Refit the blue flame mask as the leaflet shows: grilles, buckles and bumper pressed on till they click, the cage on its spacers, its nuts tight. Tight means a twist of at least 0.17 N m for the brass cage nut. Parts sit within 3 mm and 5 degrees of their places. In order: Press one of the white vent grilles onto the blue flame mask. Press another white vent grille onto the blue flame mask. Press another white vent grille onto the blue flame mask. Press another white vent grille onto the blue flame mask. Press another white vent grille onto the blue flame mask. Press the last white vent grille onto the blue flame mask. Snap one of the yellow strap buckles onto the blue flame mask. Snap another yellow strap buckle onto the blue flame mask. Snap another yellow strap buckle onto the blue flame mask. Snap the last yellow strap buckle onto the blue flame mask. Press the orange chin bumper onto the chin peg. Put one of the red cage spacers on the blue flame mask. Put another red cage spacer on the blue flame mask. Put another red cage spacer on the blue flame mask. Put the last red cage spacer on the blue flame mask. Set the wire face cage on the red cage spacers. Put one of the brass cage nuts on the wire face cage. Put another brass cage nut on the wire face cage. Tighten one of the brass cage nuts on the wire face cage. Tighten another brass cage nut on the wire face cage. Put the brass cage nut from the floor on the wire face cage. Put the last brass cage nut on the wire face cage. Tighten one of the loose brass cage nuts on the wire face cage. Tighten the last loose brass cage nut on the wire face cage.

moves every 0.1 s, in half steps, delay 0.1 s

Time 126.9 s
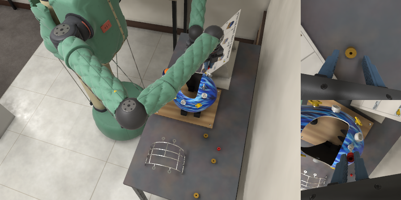C558 R547751452500600500593500537014e460693361 L539821531500600500443500582048e547708643

hold
R497498497
hold
R497498497
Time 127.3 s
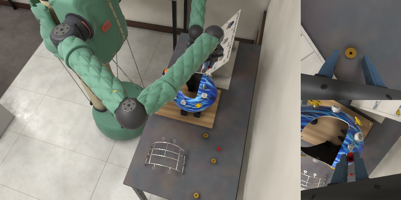C558 R547751452500600500593500537014e460693360 L539821531500600500443500582048e547708643

hold
hold
hold
R496508500
R496518500
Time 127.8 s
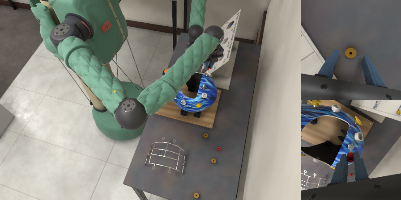C558 R547751452500600500593500537014e460693360 L539821531500600500443500582048e547708643

R497520499
R497516499
R496514500
R496512500
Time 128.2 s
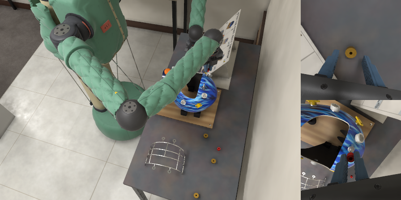C558 R547756452500600500593500537014e460696360 L539821531500600500443500582048e547708643

R496508500
hold
R496498500500500500500
hold
R496498500
R496512501
